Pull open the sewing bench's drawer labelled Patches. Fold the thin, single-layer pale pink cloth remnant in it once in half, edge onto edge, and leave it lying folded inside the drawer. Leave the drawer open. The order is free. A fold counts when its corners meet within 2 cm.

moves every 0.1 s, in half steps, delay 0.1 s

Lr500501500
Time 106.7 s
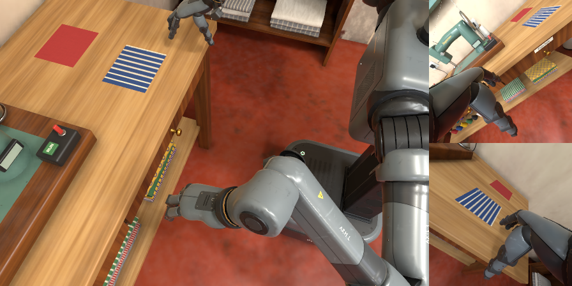C560 R479654427500600501405499532096t517487622i529606624m506607625r482607621e565621482 L490653298500600500595500468096t517513622i529394624m506393625r482393621e580653257

L501502504501502503500t500495502i499506501m500506500r501506500
L500508513502504507500t500489502i499511501m500512500r501512500
L498518525502508513500i499511501m500512500r501512500
L496526537506512521500t500489500i499512500m500512500r501512500
L496532545506516527500t500490500i499512500m500512500r501512500
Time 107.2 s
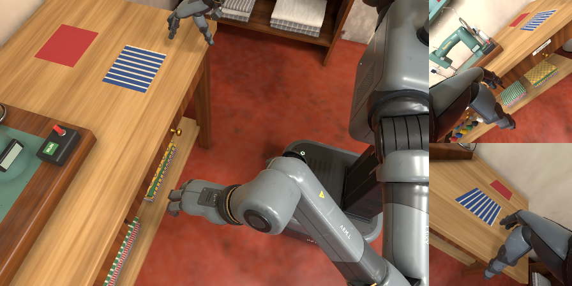C560 R479654426500600501405499532096t517487622i529606624m506607625r482607621e565621482 L490656302493600502593507463081t517502624i528405625m506405625r483405621e582656258

L496534549507518530500t500490500i499511500m500512500r501512500
L497526528504512525500t500488500i499511500m500512500r501512500e556486496
L497514509503504518500t500489500i499510500m500511500r501510500e570388460
L498510518503506509500t500490500i500505500m500505500r500505500e554330452
L499512527504508508500t500501500i500501500m500501500r500503500e528356473
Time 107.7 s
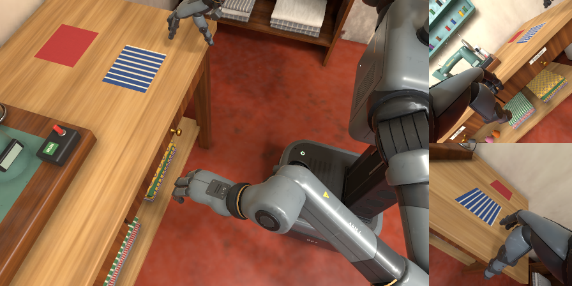C560 R479654426500600501405499532096t517487622i529606624m506607625r482607621e565621482 L488662310473596507585527455050t517488624i526421625m506421625r485421621e596652257

L497512522504508508500t500494499i500505499m500503499e509396491
L496510518504508506500t500499500i500502500m500502500e503432497
R501498498 L499510516504506506500t500494499i500504499e501468498
L499510515504506508500t501485498i499508499m500505500e503492499
L495518522504508514500t500499500i500499500m500500501e499504497
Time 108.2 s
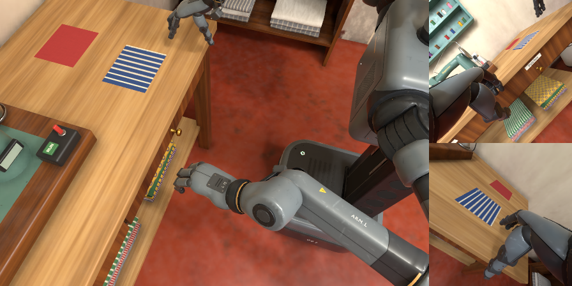C560 R479653427500600501405499532096t517487622i529606624m506607625r482607621e565621482 L487665316468594513580534450040t517482624i526426624m506425624r485424621e599627253

Re500498500 L495528534503510524500m500499500e498522499
L498534546505514529500t499508501
L498538550506518532500
R500500500 L494536549508520532500
L494538551509520530500
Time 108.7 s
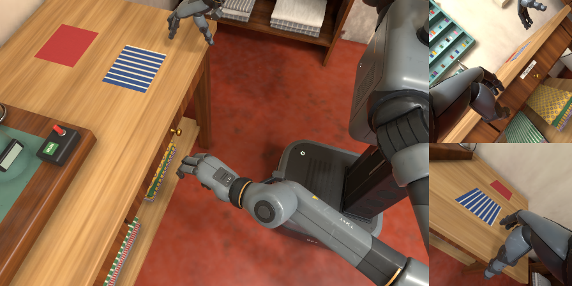C560 R479653426500600501405499532096t517487622i529606624m506607625r482607621e565621482 L486673328448583523562554443040t517481624i526425624m506425625r485424621e599639254

L494538551507518530500
L494538551507518530500
L494538551507520530500
L492538548507520530500
L492538548507518530500
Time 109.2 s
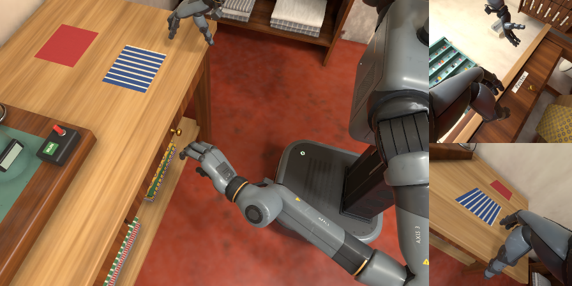C560 R479654426500600501405499532096t517487622i529606624m506607625r482607621e565621482 L484683343433563539532572439040t517482624i526425624m506425625r485424621e597663261

L492538548507518530500
L492538550507518530500
L490538549508518528500
L491536547508518528500
L490534543506518527500
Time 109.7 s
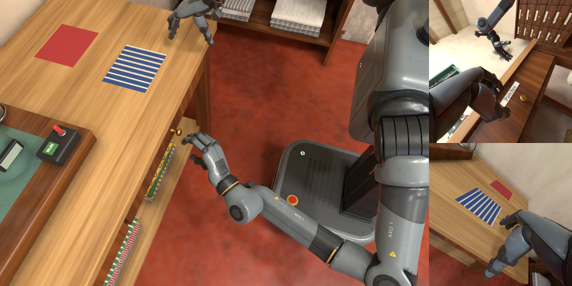C560 R479654426500600501405499532096t517487622i529606624m506607625r482607621e565621482 L481692357426539555499581442040t517482624i526425624m506425625r485424621e589676269

L492528535505514523500
L496520524504510514500
L497510514502506507500
hold
hold
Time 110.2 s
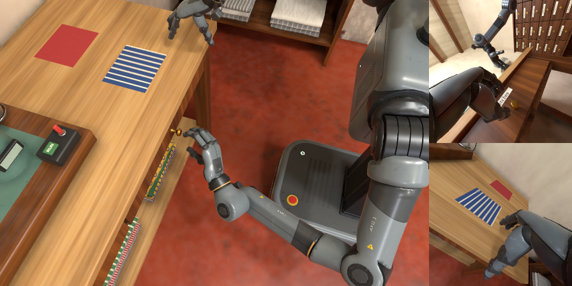C560 R479654426500600501405499532096t517487622i529606624m506607625r482607621e565621482 L480697365427525563481582446040t517482624i526425624m506425625r485424621e580682275

hold
hold
L491504508t500498500r500502500
L481508519t500494500i500502500m500501500
L469512530498498499500t500498500m500502500r500502500
L461516535t500495499i500502500r500504500
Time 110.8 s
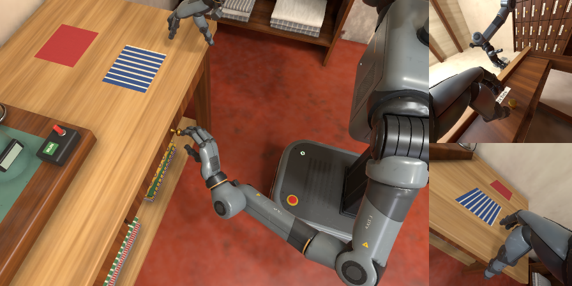C560 R479654426500600501405499532096t517487622i529606624m506607625r482607621e565621482 L477699368427525563481582446036t517479624i526426624m506425625r485426621e577683277

L463514536t500499500m500502500r500502500
L467512529t500497500i500501500r500503500
L477508520t501487497i499507499m500504499
L488504511t500499500i500501500m500501500
L494502504t501491498i500505499m500504499
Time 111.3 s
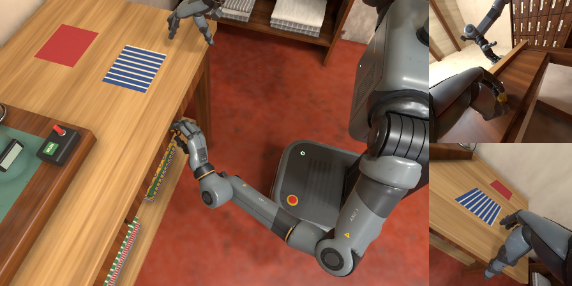C560 R479654426500600501405499532096t517487622i529606624m506607625r482607621e565621482 L469702375426525563482582446029t517474623i526429624m506428624r485430621e568687284

Lt502483495i499509498m500505499r500504500
Lt503475492i499513497m500508498
hold
Lt503476492i499512497m500506499r501507500
Li499514496
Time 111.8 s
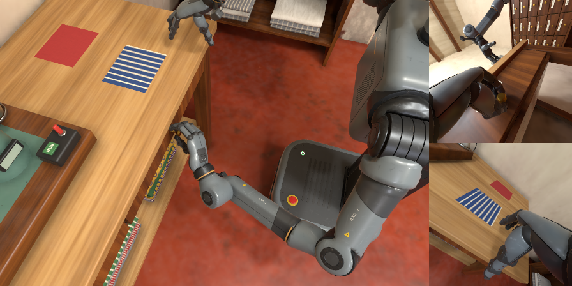C560 R479653426500600501405499532096t517487622i529606624m506607625r482607621e565621482 L469702375426525562481582445016t516468622i525434624m506437622r485431620e568687285

Lt504476491i499515496m500503500r501506501
Li499516495m500503499
L497498503t504475491i499515496r500504501
L502498501t504475490
L516498497
L534498492t504478492i499513496m500501500
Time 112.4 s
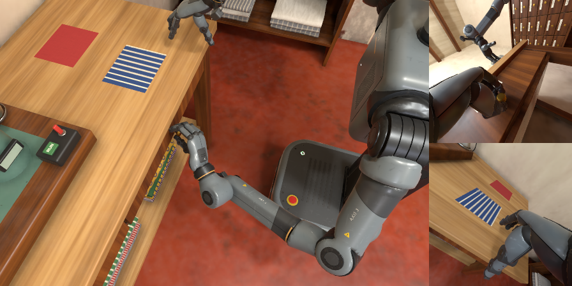C560 R479653426500600501405499532096t517487622i529606624m506607625r482607621e565621482 L469702375426525562481582445014t515467623i525435624m506440622r486438621e569687285

L560498484t505477491i499514495m500502499
R504496499 L578498480t505476490i499515495m500503499
L586498476500502500500t506474490i499517495m500505499r500501500
L589498475r500502500
L590498475
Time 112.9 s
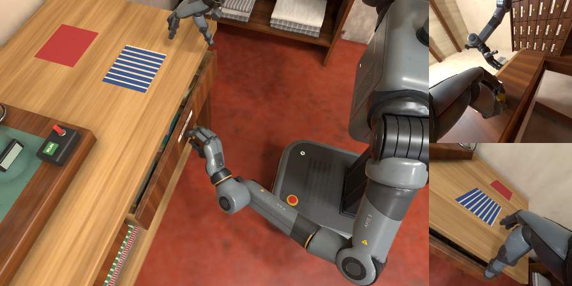C560 R479654426500600501405499532096t517487622i529606624m506607625r482607621e565621482 L481702371426526562482582445014t514467622i525435624m506439623r486439621e581685279

L590498475
L592500476
L592500476
L593500474
L593500474
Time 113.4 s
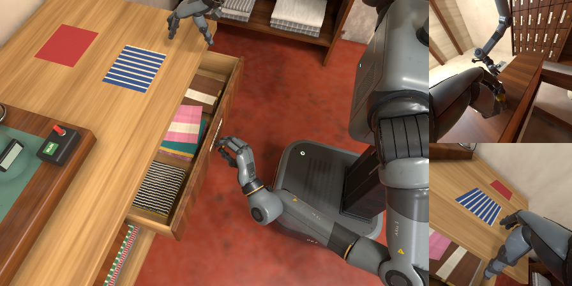C560 R479654426500600501405499532096t517487622i529606624m506607625r482607621e565621482 L503702363426526562482582445013t514467623i525435625m506439623r486441621e602678272

L590500475
R501500498 L590500475
L585500478500502500500
R502498501 L578500480
L564498483
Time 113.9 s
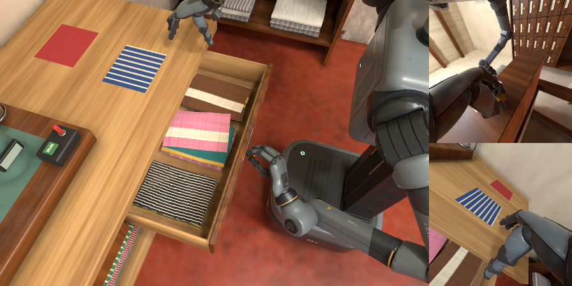C560 R479654426500600501405499532096t517487622i529606624m506607625r482607621e565621482 L528702355426526562482582445013t513467623i525435625m506439623r486441621e619664268

L552498488
L539498492500502500500
L527498496
L517498499
hold
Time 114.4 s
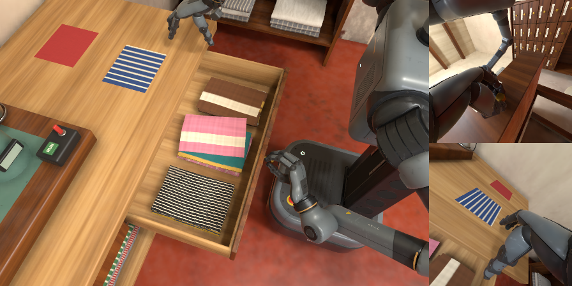C560 R479654426500600501405499532096t517487622i529606624m506607625r482607621e565621482 L539702351426526563482582445013t513467623i525435625m506439623r486441621e626656268

hold
hold
L502500501500500500500
hold
hold
hold
L500500500
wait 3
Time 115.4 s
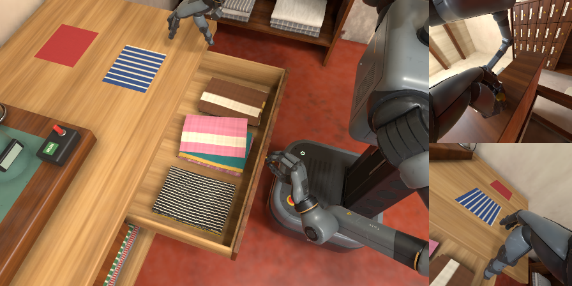C560 R479653426500600501405499532096t517487622i529606624m506607625r482607621e565621482 L539702351426525563482582446013t514466622i525435625m506439624r486441621e626656268

R504502487500498500500t500503501i500497501m500497500r500497500 Lt504482494i499512497m500503499
R511502468500496500500t500508502i499492501m500491500r501491500 Lt501495498i500504499m500501499
R517504442500494500500t500511502i499489501m500488500r501488500 Lt500501500i500499500m500499500r500499500
R524506422500492500500t500511501i499488500m500488500r501489500 Lt500501500i500499500m500499500r500498500
R528508408500490500500t500511500i499489500m500488500r501488500 Lt500501500i500498500m500498500r500497500
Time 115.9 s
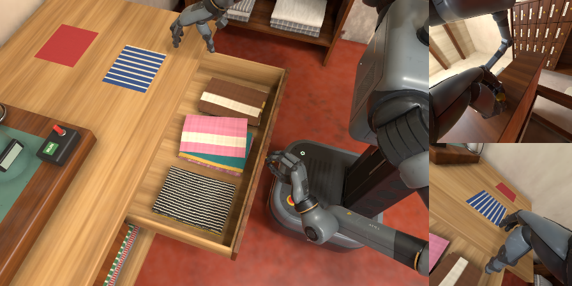C560 R481654420500600501405499530088t517494624i528598625m506599625r483599621e563621480 L539702351426525563482582446015t513468622i525434625m506438624r486442621e626656268

R530506404500490500500t500509499i500495500m500490500r501490500 Lt500502500i500498500m500497500r500496500
R532508403498490499500t500504500i500495500m500495500r500495500 Lt501508500i501494499m500493500r499492500
R530508403498490499500t500504500i500496500m500497500r500497500 L503498499t502505500i500498499m500496500r499491500
R528512408500490500500t500506500i500496500m500498500e472506451 L512496496t502509501i501494500m500492501r499489500
R525520418500490500500t500501500i500498500 L522494490t502508501m500493501r499491500
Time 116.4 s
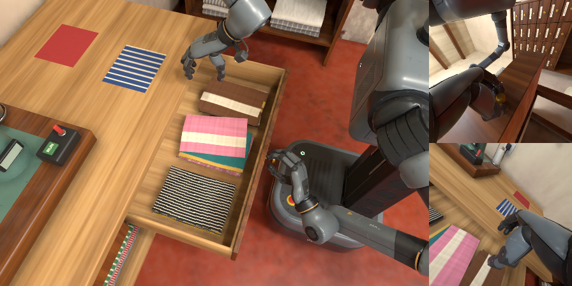C560 R490657391499600500402499520063t517507624i527586625m506586625r484586621e555620468 L540701350426525563482582445027t514474623i526429624m506432624r486432621e626656268

R520534439t500504500i500497500m500498500 L529490476
R513546462498496499500t500499500i500501500m500499500 L533486465500502500500i500499500e475432462
R507546479i500501500m500501500 L523488461t501501500e403406425
R502542488500498500500i500501500m500501500 L511494461e364408427
R500538494 L505498460e376426455
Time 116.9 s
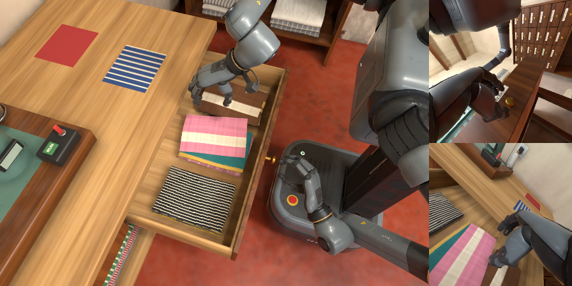C560 R494667378500600500401500515060t517509624i527585625m506585625r484585621e551624459 L547699342427526563481582446039t516481624i526425625m506425625r485425621e619641259

R504538495 L505496460e392438475
R504548493 L503494446e390440489
R503562491 L499494432499500502500e391438500
R501570490500498500500 L497494440e418456506
R503564491 L497496459e451476507
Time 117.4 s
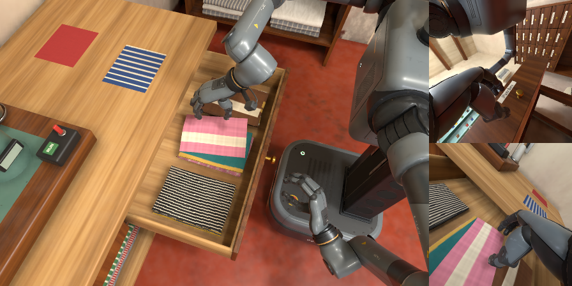C560 R494681376500600500401500514060t517509624i527585625m506585625r484585621e550630458 L548698327427526563482582445039t517481624i526425625m506425625r485425621e586622253

R504546493 L500496481e475490504
R503530497 L500498494e493500502
R501516498
hold
hold
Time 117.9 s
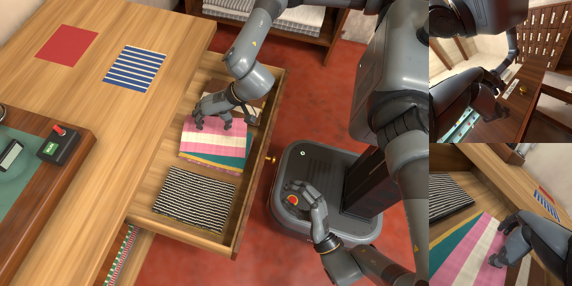C560 R495691374500600500401500513060t517509624i527585625m506585625r484585621e550635457 L547697323427526563482582446039t517481624i526425625m506425625r485425621e579619254

hold
R503506499
R503516497500498500500
R501524496500496500500
R501526498
R501520498
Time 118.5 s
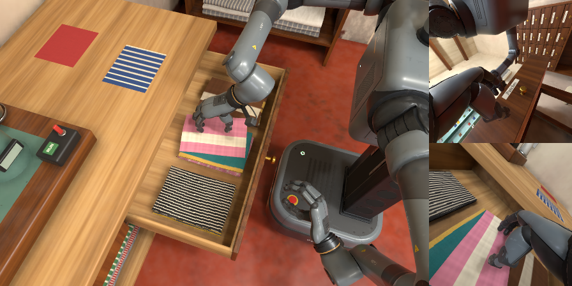C560 R495694374500600500401500512060t517509624i527585625m506585625r484585621e550637456 L548697323427526563481582446039t517481624i526425625m506425625r485425621e579619254

R501512498
hold
hold
hold
R499504502
R499510502499498502500
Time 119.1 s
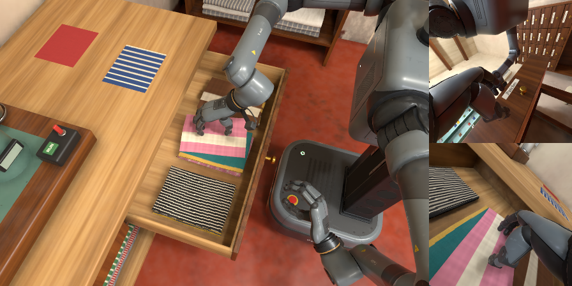C560 R495697374500600500401500512060t517509624i527585625m506585625r484585621e550638456 L547697323427526563481582446039t517481624i526425625m506425625r485425621e579619254

R499512502
R502512501
R500510500
R500512500
hold
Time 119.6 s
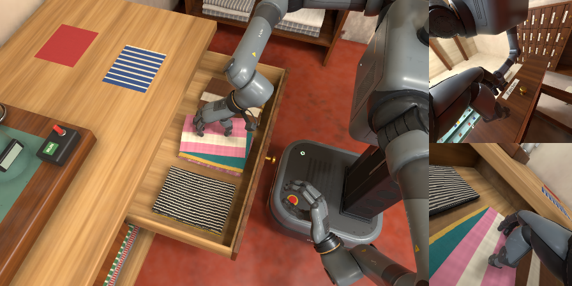C560 R495699374498600500401498511060t517509624i527585625m506585624r484585621e551639456 L548697323427525563481582446039t517481624i526425625m506425625r485425621e579619254

hold
R502510501
hold
R502508501501500498500t500504500i500498500m500499500r500495500
R504508499t501514499i499493500m500496500r501494500
R506508500t501524497i499487499m500493499
R508508501t502530495i499483498m500490499r500497500
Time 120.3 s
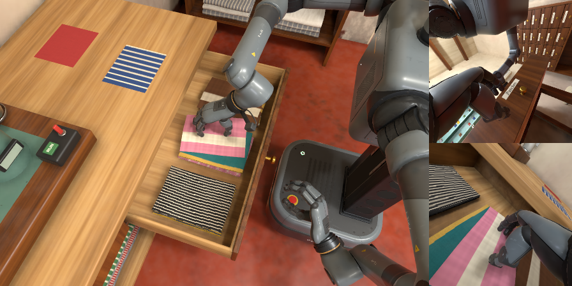C560 R495699374499600500401499511054t517513623i527583625m506584624r484581621e550639456 L548697323427525563481582446039t517481624i526425625m506425625r485425621e579619254

R508510501t502526494i499482497m500489499r500495500
R508508501t499487502i500500501m500499501r500498500
R508508501t498482504m500500501r500497500
R508508501i501506502m500501502
R508510501t499494501i500502501m500496501r500496500
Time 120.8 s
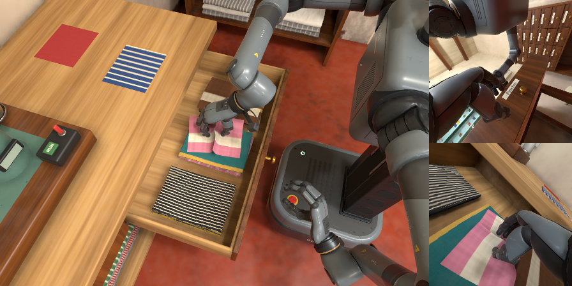C560 R497699373498600500401498511032t517526622i526572624m506577624r485577621e551639456 L548697323427525563481582446039t517481624i526425625m506425625r485425621e579619254

R508510501t500501500i500499500m500499500r500495500
R509510499t501510498i499493498m500497499r501494500
R509510499t502520495i499488497m500494498
R509510499t503527492i499483496m500492498
R508508501m500492499r500498500
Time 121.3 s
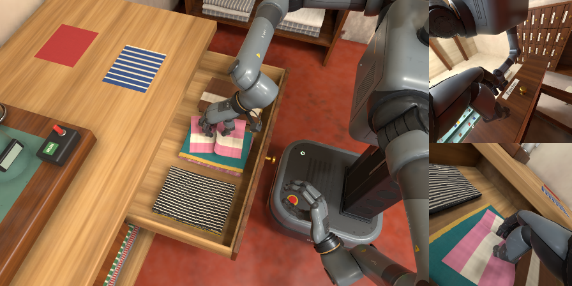C560 R498699373499600500401499511019t518534621i525565623m506575623r485570621e551639457 L548697323427525563481582446039t517481624i526425625m506425625r485425621e579619254

R508506501t501512496i499492498m500492499r500497500
Rt500504499r500496500
Rt500500501i500496500m500497501r500495500
Rt499496503i500498501
Rt499493504i500499501m500500502r500496500
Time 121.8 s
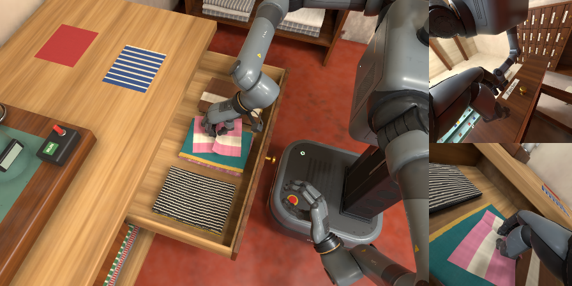C560 R499699373499600500401499511002t518545618i525560622m506566623r486565621e551639457 L548697323427525563481582446039t517481624i526425625m506425625r485425621e579619254

Rt499493503i500500501r500497500
Rt499484504i501508502m500502502r500504500
Rt499485503i501511502m500503502r499506500
Ri501512502
Rt500490501i501510501m500503501
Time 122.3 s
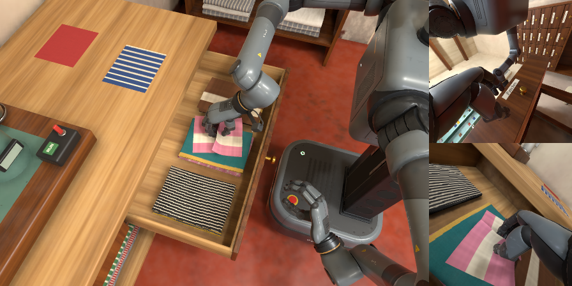C560 R499699373499600500401499511015t517533623i525563624m506566624r486565621e551638457 L548697323427525563481582446039t517481624i526425625m506425625r485425621e579619254

Rt500491501i501508501m500503501
hold
Rt500493501
hold
Ri500504501
Rt500497501i500502501m500500501r500498500
R497506501t500502500i500499500m500499500r500496500
R496502501t501512498i500494499m500497499r500495500
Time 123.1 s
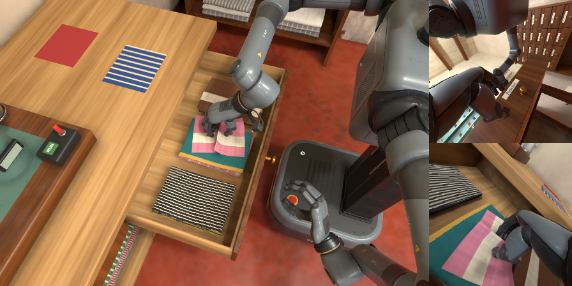C560 R499699373499600500401499511027t517525624i526570625m506568625r486568621e551638457 L548697323427525563481582446039t517481624i526425625m506425625r485425621e579619254

R496502501t502523494i499488497m500493498r500496500
Rt503528490i499485495m500491497r500497500
Rt502521492i499487496m500492498r500497500
R502498501i499491497m500494498r500496500
R500494500t501512495
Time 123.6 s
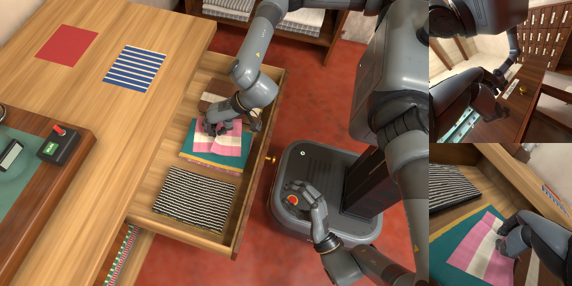C560 R498699373499600500401499511000t518545619i525559622m506559622r486562621e551638457 L547697323427526563481582446039t517481624i526425625m506425625r485425621e579619254

R500488500t502513495i499489497m500495499r500497500
R503474497t502513494r500498500
R509458492t502513494i499488496m500495499r500497500
R517446487t502515493i499487495m500494498r500497500
R523440480500502500500
